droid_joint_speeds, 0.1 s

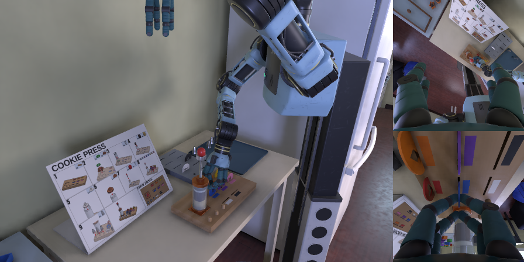R joints 37 32 -98 110 17 -57 -49, 292 4 75, 24 33 -91, -81 58 0, 0, tips 19 -5 130, 19 8 130, -19 5 130, -19 -4 130. L joints 136 34 -100 75 -56 115 -45, 449 194 669, 0 0 -100, 0 -100 0, 112, tips 19 66 131, 19 -66 131, -19 -66 131, -19 66 131. Torso joints 887. Base. Camera 350 978 745, 1 -91 -41, -100 -2 2

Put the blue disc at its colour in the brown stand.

[-0.08, -0.06, -0.03, -0.22, -0.09, 0.16, 0.01, 1.00, 0.000, 0.000, 0.000, 0.000, 0.000, 0.000, 0.000, 0.000, 0.000, 0.000, 0.000, 0.000, 0.00, 0.00, 0.00, 0.00, 0.00, 0.00, 0.00, 0.00, 0.000, 0.000, 0.000, 0.000, 0.000, 0.000, 0.000, 0.000, 0.000, 0.000, 0.000, 0.000, -0.001, 0.000, 0.000, 0.00]
